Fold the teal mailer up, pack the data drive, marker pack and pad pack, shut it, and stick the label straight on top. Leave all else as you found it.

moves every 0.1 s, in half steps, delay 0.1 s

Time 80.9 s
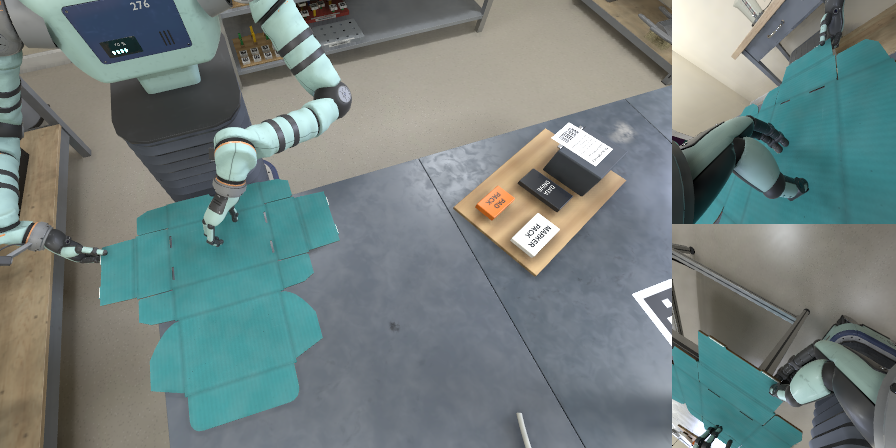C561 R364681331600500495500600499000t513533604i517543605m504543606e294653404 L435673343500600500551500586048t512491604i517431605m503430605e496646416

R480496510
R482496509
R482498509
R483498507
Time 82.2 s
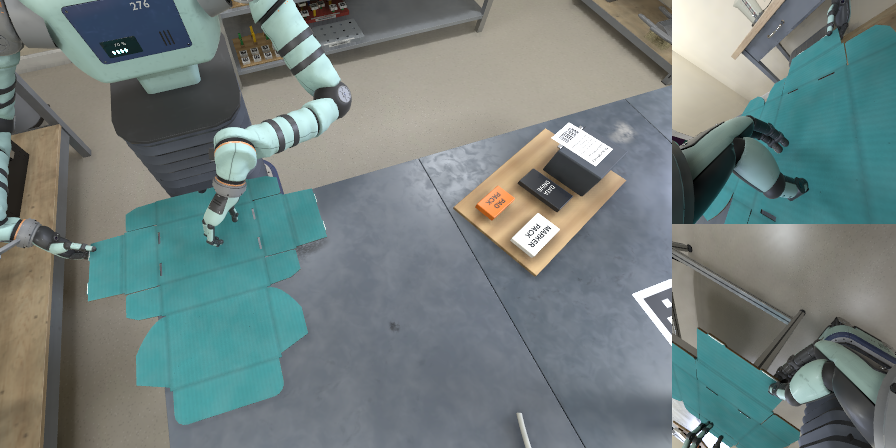C561 R357681334600499498501600499000t514533604i517543604m507543605e289650406 L435673343500600500551500586048t512491604i517431605m503430605e496646416

R498498507i500487493
R499498504500496500500
Rt505525488i500487494m501489494
hold
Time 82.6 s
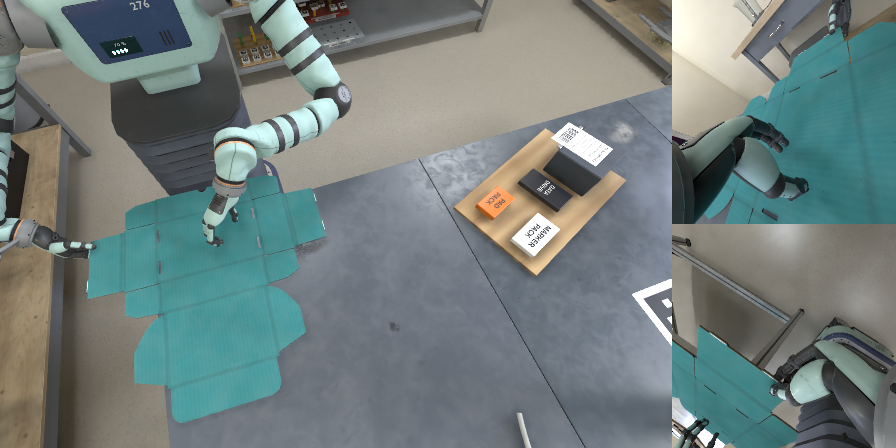C561 R356681335600499501501600499000t513533604i519543604m503543605e289650406 L435673343500600500551500586048t512491604i517431605m503430605e496646416

hold
Rm497487493
hold
L499502502
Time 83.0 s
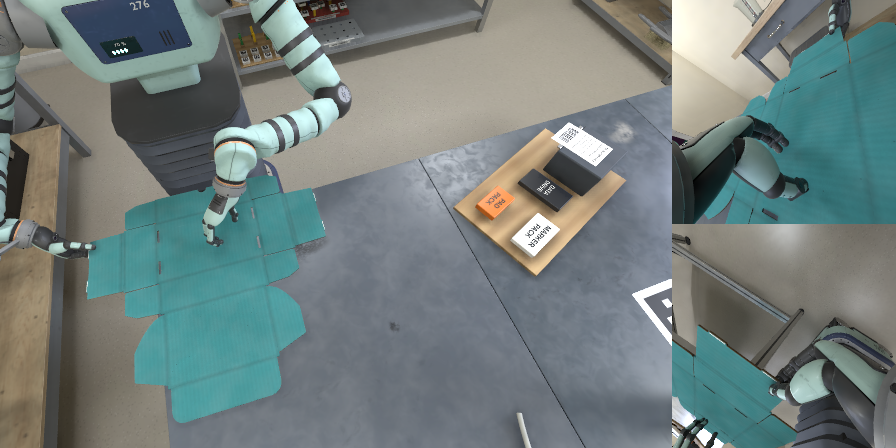C561 R356681335600499502501600499000t514533604i515542604m506542605e289650406 L435673343500600500551500586048t512491604i517431605m503430605e496646416

L497510503
L497512503
L499510504
L501506504
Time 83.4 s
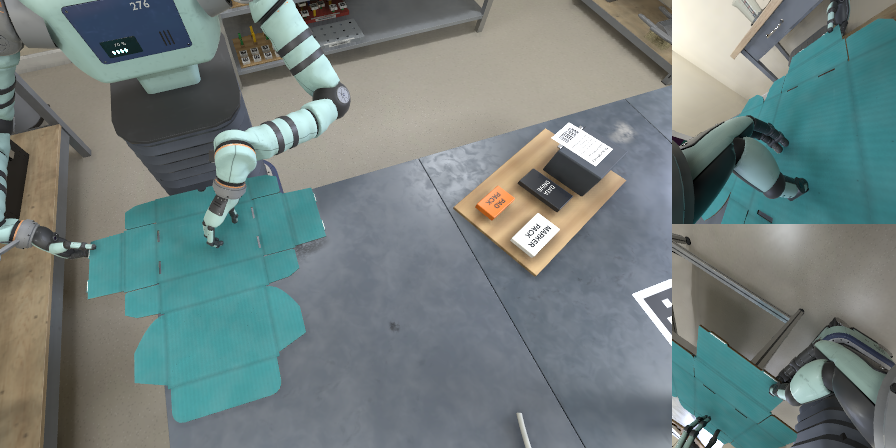C561 R356681335600499502501600499000t513533604i515542604m505542606e289650406 L434676344500600500551500586048t512491604i517431605m503430605e495647416

L501500502
hold
hold
hold
L501502502
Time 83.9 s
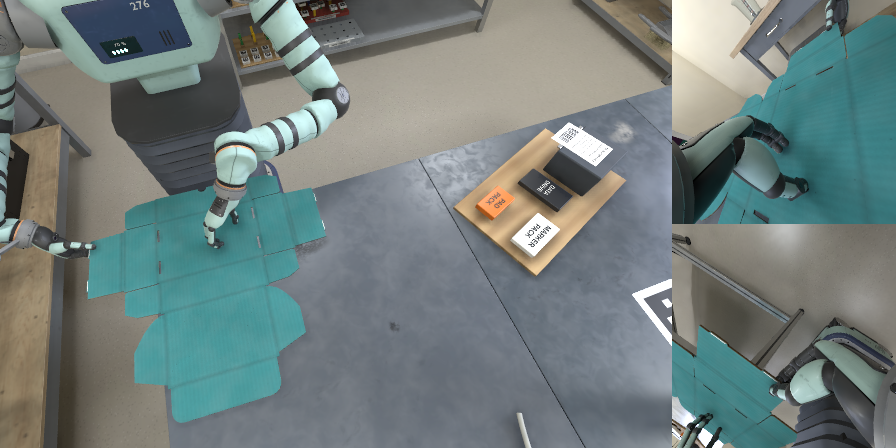C561 R356681335600499502501600499000t513533604i515542604m505542606e289650406 L434677344500600500551500586048t512491604i517431605m503430605e495648417

L501506502
L501508502
Rt503526487i502487493m500488492 L501510504502500499500
R501498502 Lt501500501i501499501
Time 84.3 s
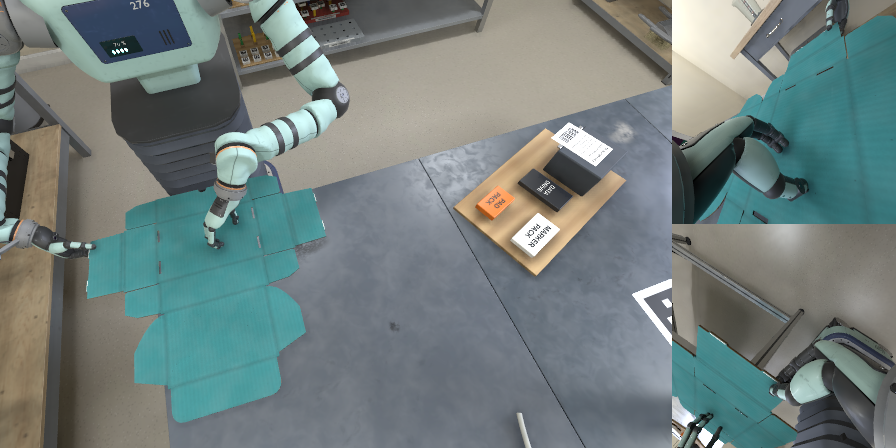C561 R356681335600499502501600499000t513533604i515542604m505543606e290650406 L434677344500600499551500586048t512491604i517431605m503431605e495648417

Lm501500501
Ri501488494m501490494
L501508502
Lm500499501
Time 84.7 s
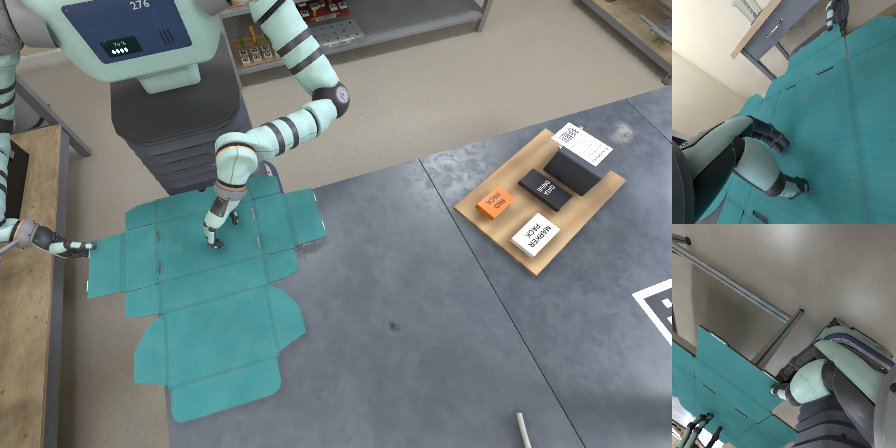C561 R356681335600499502501600499000t513533604i515543604m504543605e290650406 L434677344500600500551500586047t512491605i518431606m504431605e495648417

Ri502486493m499487492 Li501498500
hold
Ri501487494m499486491 Lt501500500
Ri500489495m500487492
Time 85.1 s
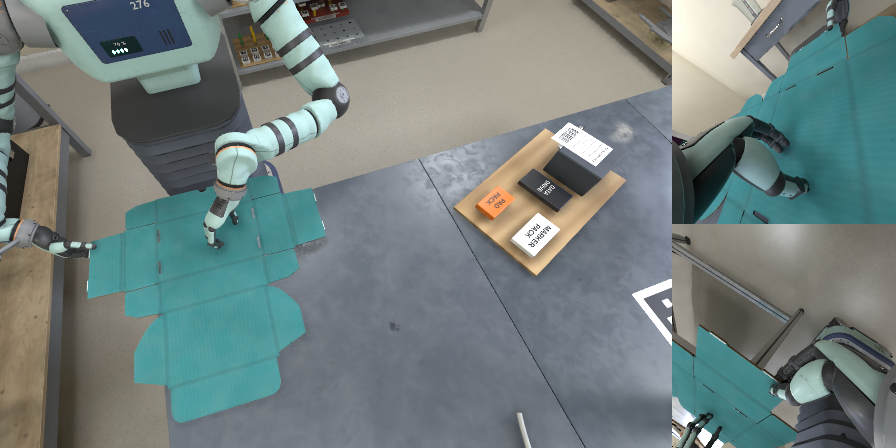C561 R356681335600499502501600499000t513533604i517543604m505543605e290650406 L434677344500600500551500586047t512491605i518431606m504431605e495648417

Li501498500
Rt502520491i498493497m501491495
Rt501507498i498498499m501496498
Rt500499500i498500500m501500500 Li500498500
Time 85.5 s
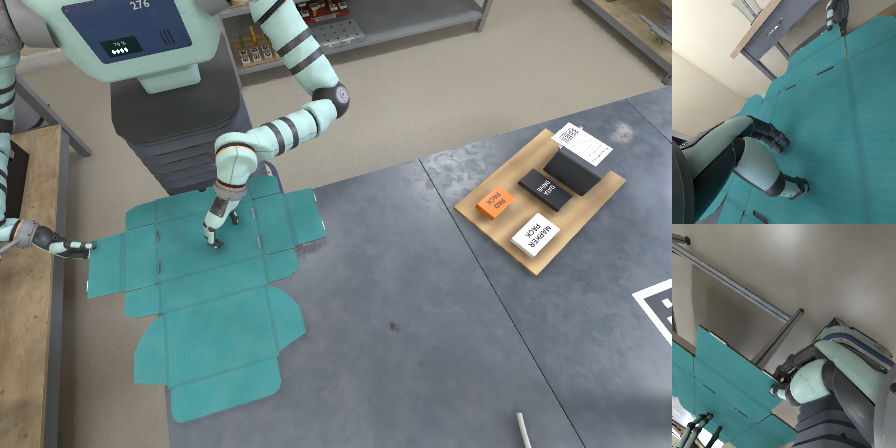C561 R356681335600499502501600499000t513533604i519543605m504543605e289650406 L434677344500600500551500586048t512491605i518430605m504431605e495648417

Ri500501500m500501500 Lm500498501
Rt500498500i500502500m500502500
Rt500498500i500502500m500502500 Li499498500
Rt500495500i500506500m500508500 Lm500497500
Rt500490499i500512500m500512499
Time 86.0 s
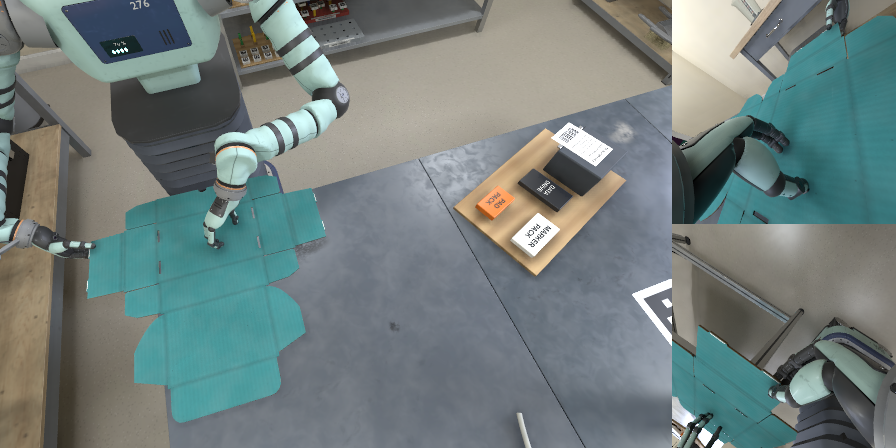C561 R356681335600499502501600499003t513530605i518546605m504546606e289650406 L434677344500600500551500586048t512491605i518430605m503431605e495648417

Rt500490500i500512501m500513500 Lt502500499
hold
Ri500504500
Rm499501500 Li500499500m500498501
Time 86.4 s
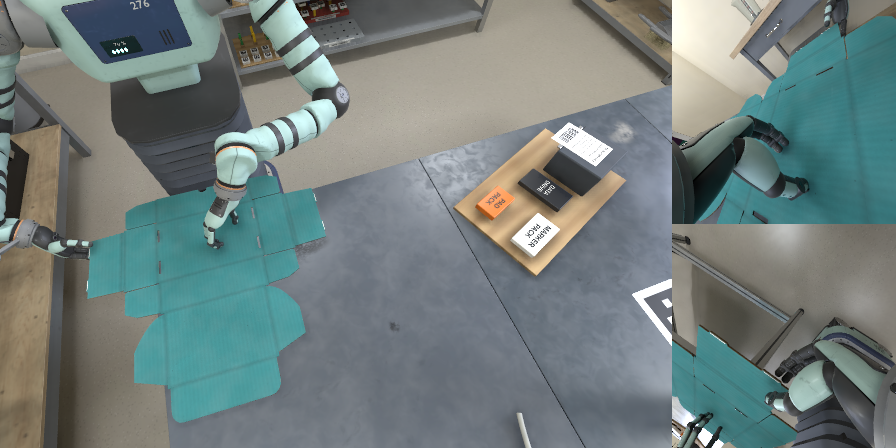C561 R356681335600499502501600499025t513520604i518557606m504559606e289650406 L434677344500600500551500586048t513491604i518430605m503430605e495648417

Lt499500501
hold
hold
L503510503t498500500m500499501
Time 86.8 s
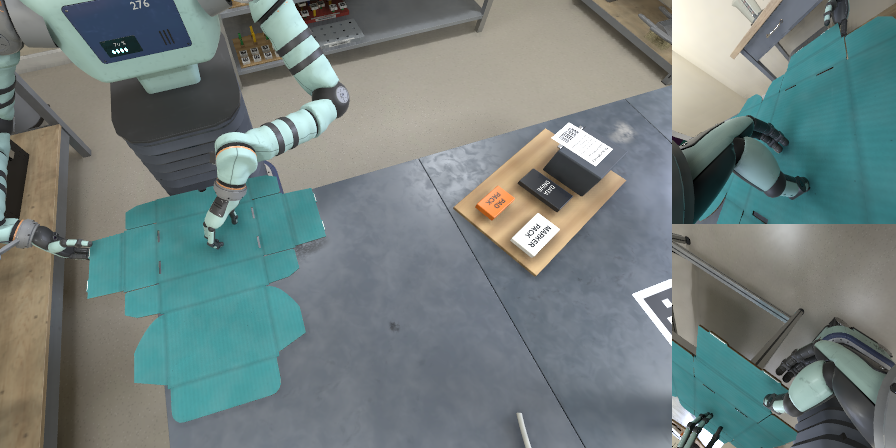C561 R356681335600499502501600499028t513519605i518559605m503560606e289650406 L434677344500600500551500586048t514491604i518430605m503430605e495648417

R501498498
R501496479 Lt498501500
R499496459 L502508501i500501500
R500498448 Lt498501500
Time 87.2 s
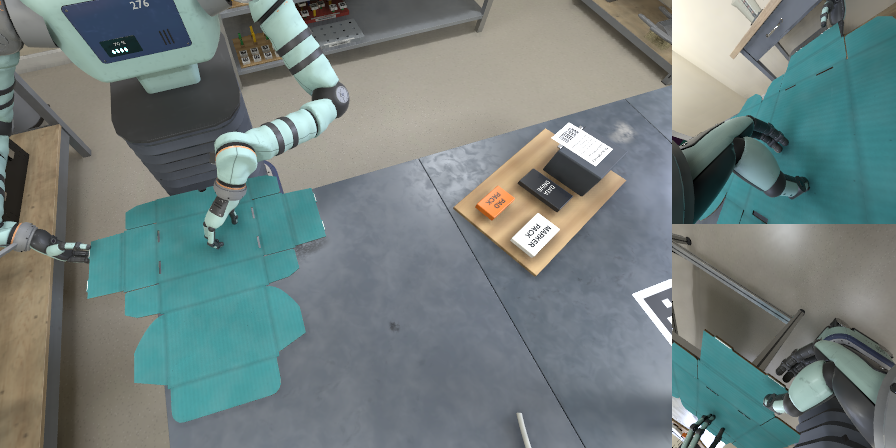C561 R356681332600499502501600499028t513519605i518559605m503560606e290650404 L434677344500600500551500586048t514490604i517429605m503430605e495648417

R504496447 L502510501t497501500m501499501
R511496447498500501500e522504453
R515498446494502502500 L503508503
R518498443492502502500
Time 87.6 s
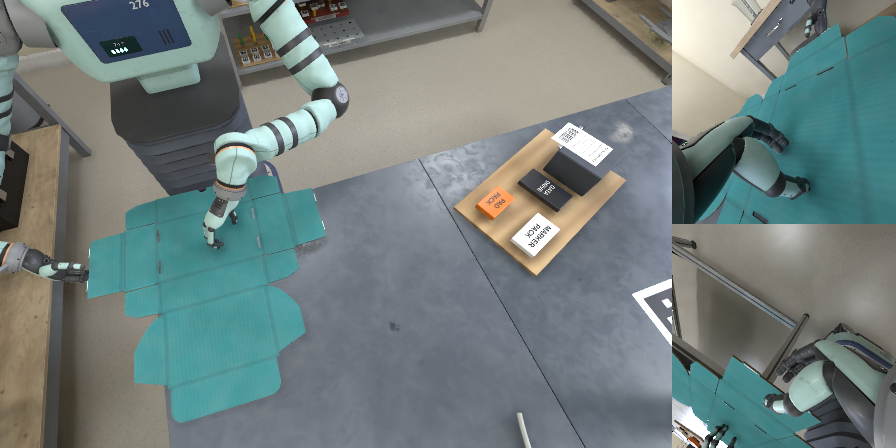C561 R357681319600499502501600499028t513519605i518559605m503560606e293650392 L434677344500600500551500586048t514491604i518430605m503430605e494648417

R522498442490502501500
R526496441487504499500 L503510503t497500500
R529496440487504499500
R533496439488502501500e548506454 L503508503t496500500
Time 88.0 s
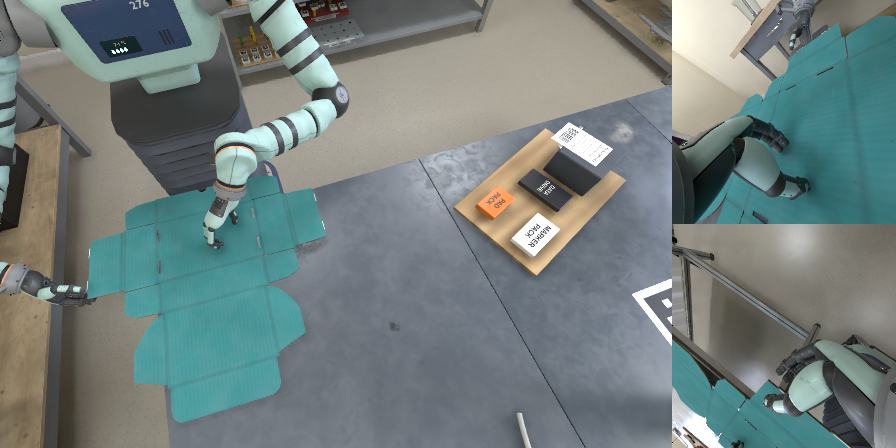C561 R362681306600498501502600491028t513519605i518559605m503560606e300651382 L434677344500600500551500586048t513491604i518430605m503430605e494648417

R537496438488502501500
R544496440487504499500
R548496441488504501500
R553498442490502501500
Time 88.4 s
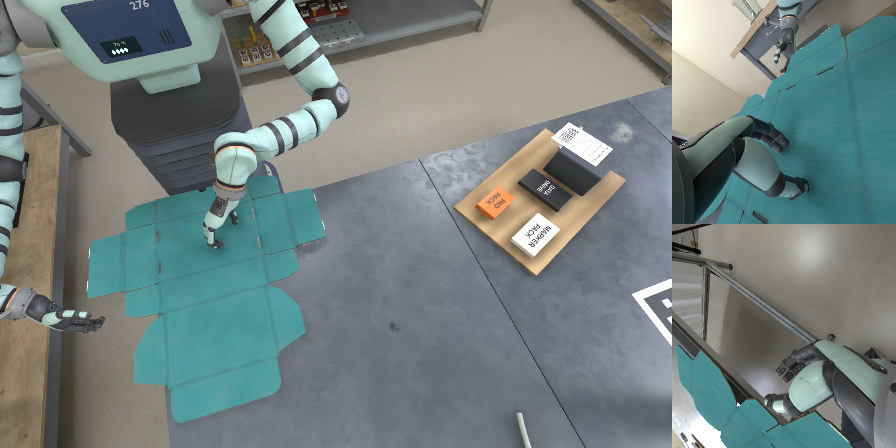C561 R371681292600498500502598482028t513519605i518559605m503560606e310651371 L434677344500600500551500586048t513491605i518430605m504430605e494648417

R557498441490502501500 Li500501500
R555496442490504501500 Lm500499502
R554496446490504501500
R550496453490502501500
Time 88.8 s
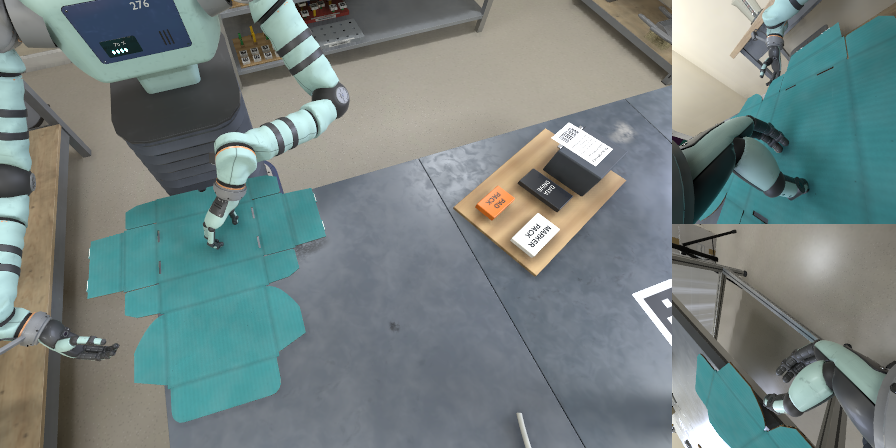C561 R383681279600497500503597474028t513519605i518559605m503560606e323648360 L434677344500600500551500586048t512491605i518430605m504430605e494648417

R545496461490502503500 Lt499500500
R541496468492504502500
R537498477492504500500 Lm500499501
R539496490 Lt501500500
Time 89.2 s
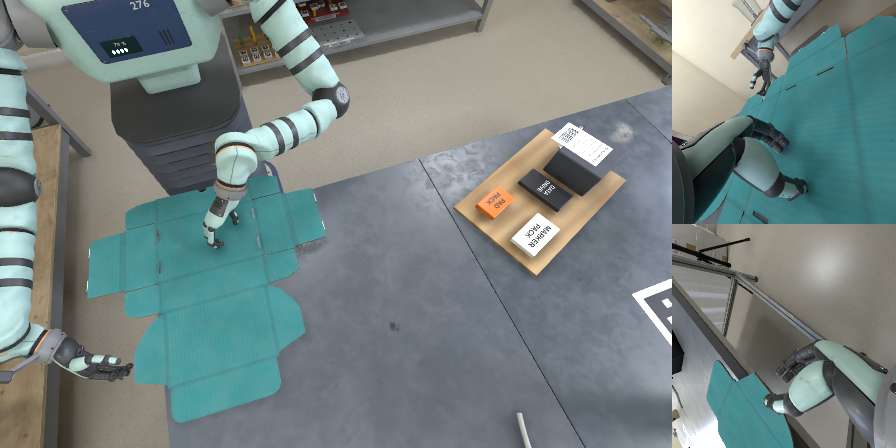C561 R393680271600497499503595468028t513519605i518559605m503560606e334642351 L434677344500600499551501586048t511491605i518431605m504430605e495648417

R544494501
R549494514
R549492522 Lt501500500
R531494516 Lt502500500
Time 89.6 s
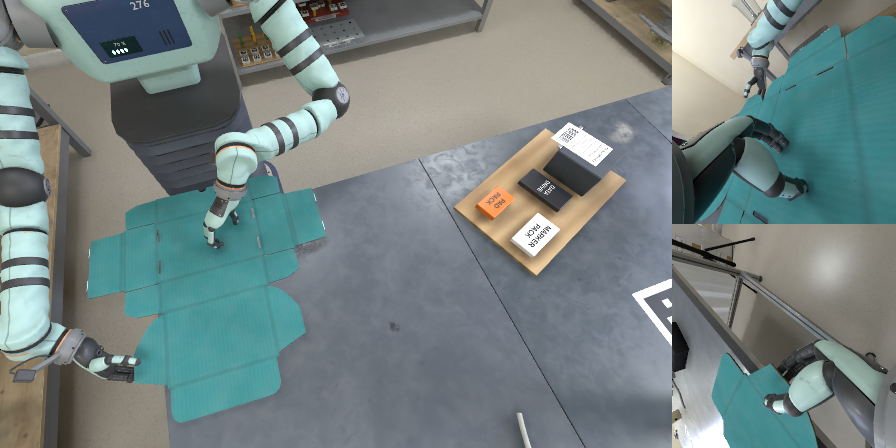C561 R403680271600497498502594466028t513519605i518559605m503560606e340641351 L434677344500600499551501586048t511491604i518431605m504430605e495648417

hold
hold
Lt503500500
R501496502
R503490503 Lt503500500
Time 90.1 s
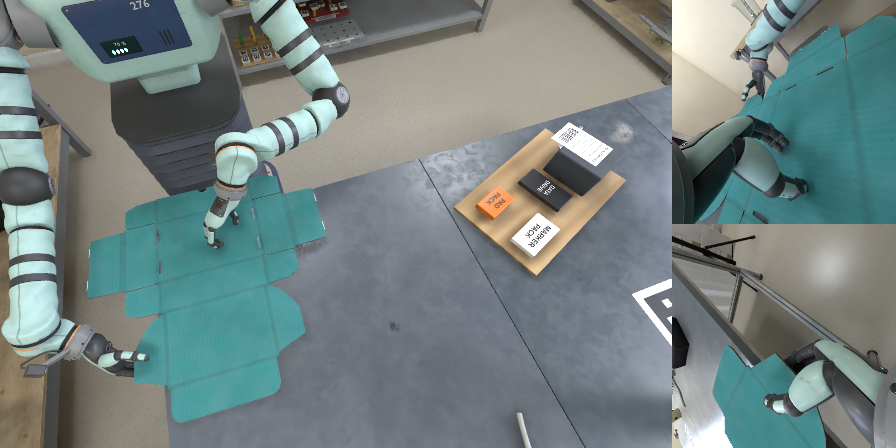C561 R405680273600497498502594467028t513519605i518559605m503560606e340643352 L434677344500600499551501586048t512491604i518431605m504430605e495648417

R503484503
R503478503494498500500 Lm499500501
R501474504489496499500
R502468506485496500500
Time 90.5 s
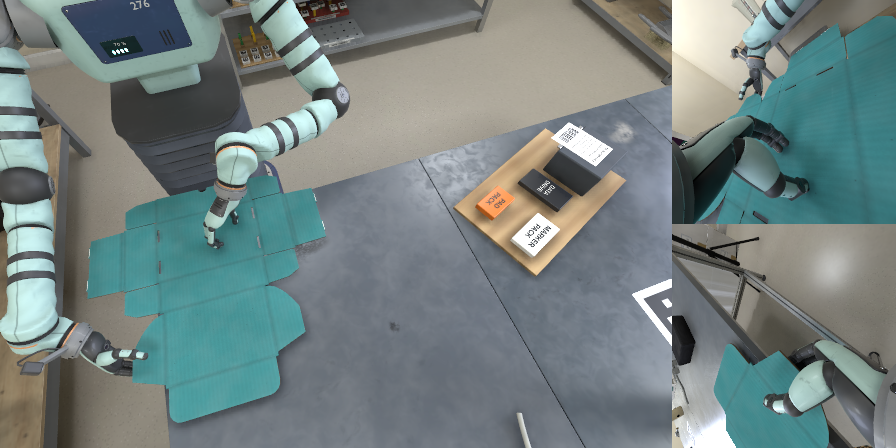C561 R406676273600497499503593464028t513519605i518559605m503560606e339644353 L434677344500600499551501586048t513491604i518431605m504430605e495648417

R504460507484496500500i499500501
R503454512481496499500 Li500499500
R500450516477494498500i499499500
R499444519475494499500 Lt502500501
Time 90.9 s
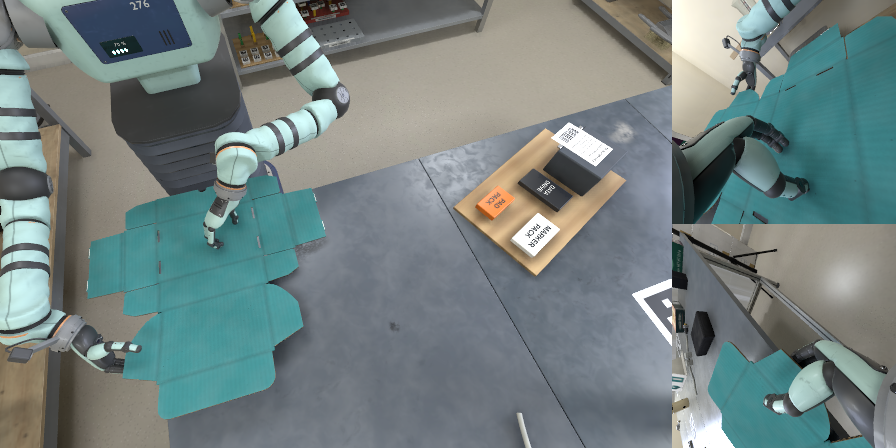C561 R406668275600497502504587451029t513519605i518562606m503560606e336646355 L434677344500600499552501586048t513491604i518431605m503430605e495648417

R496444522475494499500i500497499
R493446527475494499500
R494448531473494499500i500497499 L503510503
R494454531475494499500i500497499m501499499
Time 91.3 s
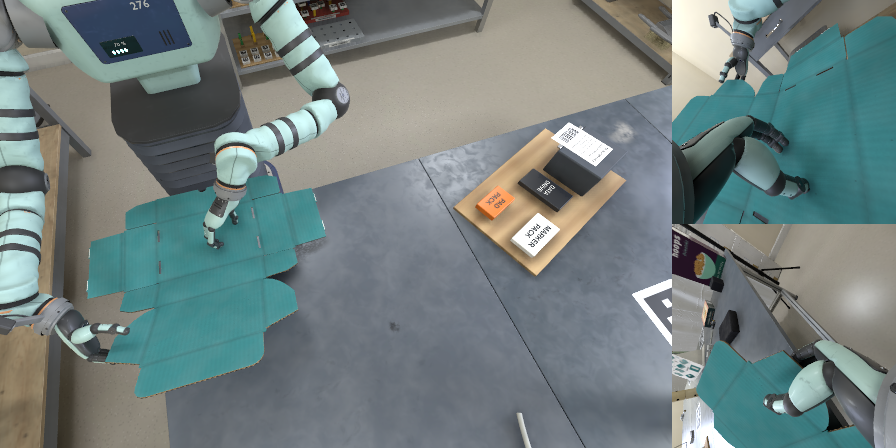C561 R405656280600498507506576435029t513519605i517561606m503560606e330649360 L434677344500600500552500586048t513491605i518430605m503430605e495648417

R493460529479494499500i500497499 Lt501500500
R494472524485494500500i500497500 L503508503
R496482516491496498500
R498490509495498497500
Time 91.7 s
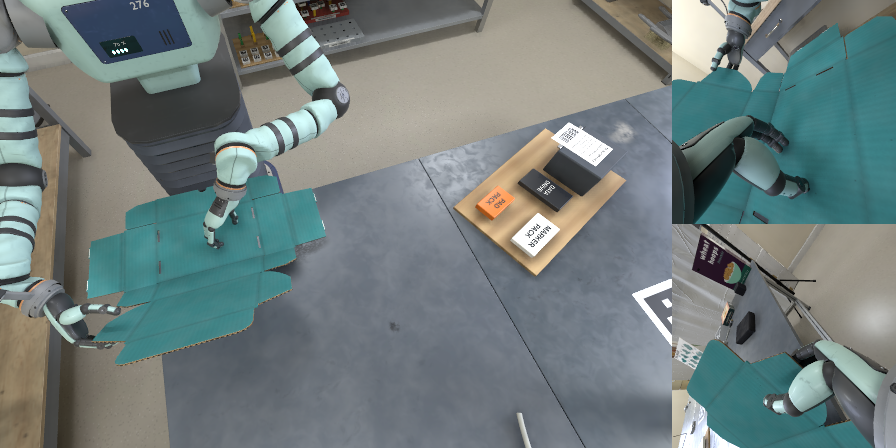C561 R403649286599499511509566425029t513519605i517560605m504560605e325651364 L434677344500600500552500586048t513491605i518430605m503430605e495648417

Ri501497500
Lt501500499
Rm499499500
hold
Lm500500501
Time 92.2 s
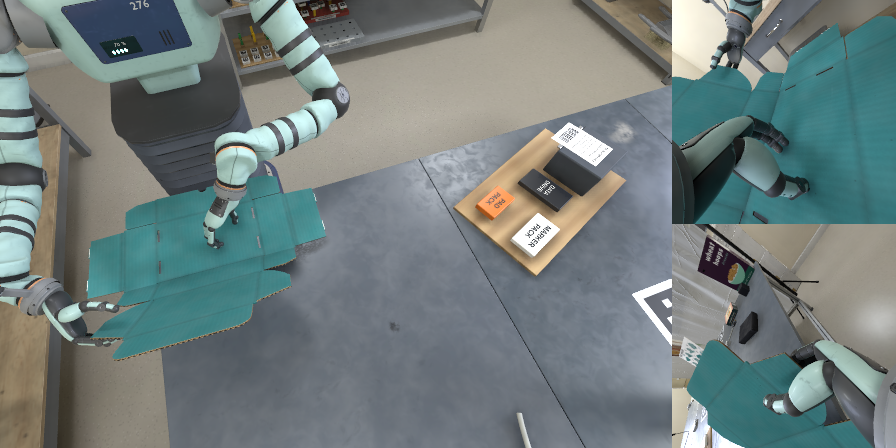C561 R403649286599498511510565425028t513519605i518559606m504560605e325652364 L434677344500600500552500586048t513491604i518430605m503430605e495648417

Rm500499500 L503510503t499500500
Ri499498499
Lt499500501
Li500501500
R501494504498500501500
R499486511492498502500e502506508
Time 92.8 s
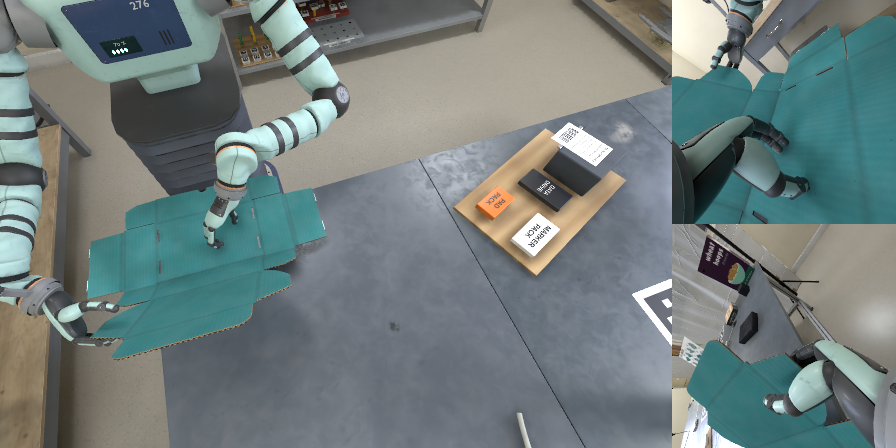C561 R403649286599498512510565425028t513519605i517559605m503560605e325652364 L434677344500600499551501586048t514491604i518430605m503430605e495648417

R496480522488498501500 Lt498501500
R494472533482496501500 L503508503
R491468542477494500500
R488470547475494499500
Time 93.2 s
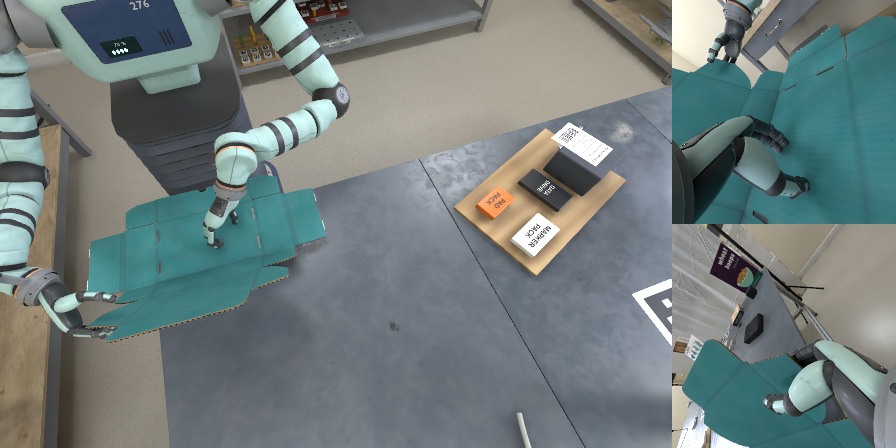C561 R402645290599501513510558419028t513519605i517559605m503560605e324654367 L434677344500600500551500586048t513491605i518431605m503430605e495648417

R487472551475494499500
R485474554475494499500
R485478554475492499500 Lt498501500
R486484556473492499500i501499500
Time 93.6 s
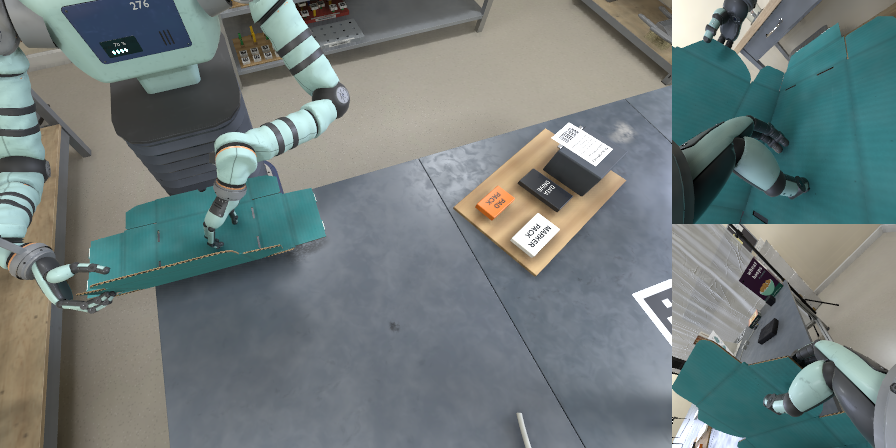C561 R399639301599503517514541410028t513519605i517559605m503560606e318657376 L434677344500600500551500586048t513491605i518431605m503430605e495648417

R485490558473492499500i501500500m500498499e488518549 Lt497501500
R485494560475492499500
R485498558475494500500
R485502552477494500500i500501500
